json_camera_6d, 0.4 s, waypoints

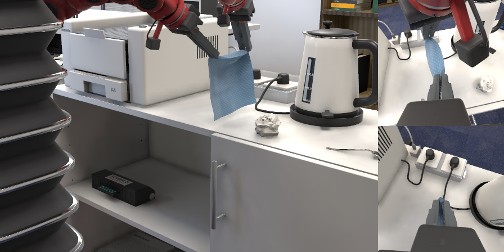R 144 -205 1355, 27 63 73, 88 14 -45, 7. L 55 -173 1252, 59 47 66, 64 23 -74, 2. Camera 1180, 0 -96 -29
{"right": {"position": [0.144, -0.205, 1.355], "rotation": [0.386, -0.764, 0.518, 0.882, 0.140, -0.451], "gripper": 0.007}, "left": {"position": [0.055, -0.173, 1.252], "rotation": [0.494, -0.853, 0.167, 0.639, 0.227, -0.735], "gripper": 0.002}}

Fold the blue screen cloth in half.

{"right": {"position": [0.105, -0.162, 1.402], "rotation": [0.386, -0.764, 0.517, 0.881, 0.139, -0.451], "gripper": 0.007}, "left": {"position": [0.016, -0.130, 1.299], "rotation": [0.494, -0.853, 0.166, 0.638, 0.226, -0.736], "gripper": 0.000}}
